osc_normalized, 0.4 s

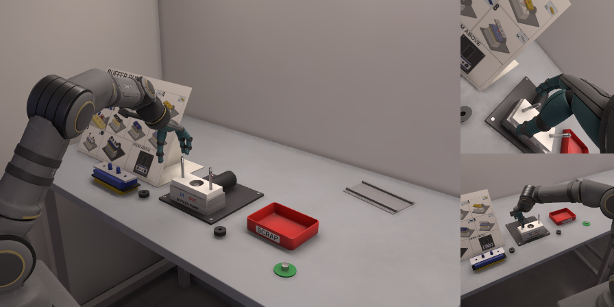R 551 212 984, 0 0 -100, 99 13 0, 70, tips 13 -2 104, 18 81 105, 4 80 105. Base. Camera -79 -747 1459, 60 70 -38, 76 -65 0

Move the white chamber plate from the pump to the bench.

[0.122, -0.298, -0.273, 0.000, 0.000, 0.000, -0.72, 0.000, 0.000, 0.000, 0.000, 0.000, 0.000, 0.000, 0.000, 0.000, 0.000, 0.000, 0.000]
